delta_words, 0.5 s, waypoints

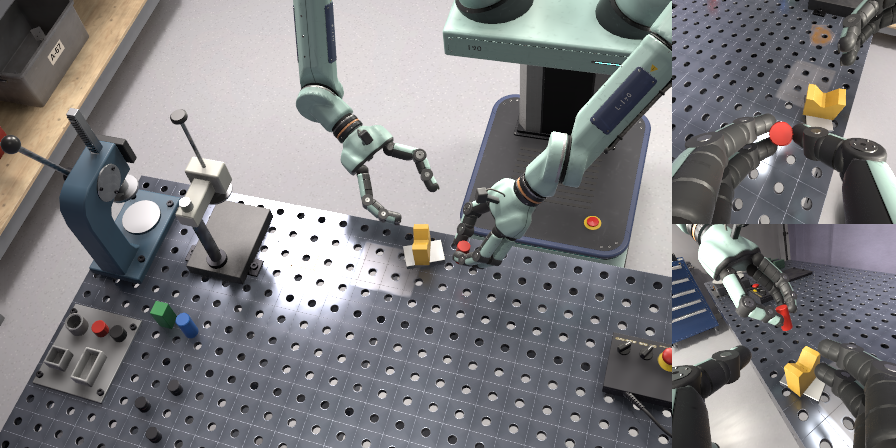R -90 1361 960, 59 40 -70, -80 18 -57, 75, tips 0 -49 177, 15 48 178, -15 48 178. L 7 1381 850, -65 75 -9, -16 -1 99, 15, tips 0 19 176, 15 -18 178, -15 -19 178. Camera 1492, -15 82 55, 98 17 0

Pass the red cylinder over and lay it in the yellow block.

R right 50 up 59 near 68 tipaway 13 cw 9 tipright 4 close 1t500500500i500499500m500499500 L right 29 up 43 near 31 tipnear 2 cw 6 tipleft 20 close 14t500484493i500513495m500513495
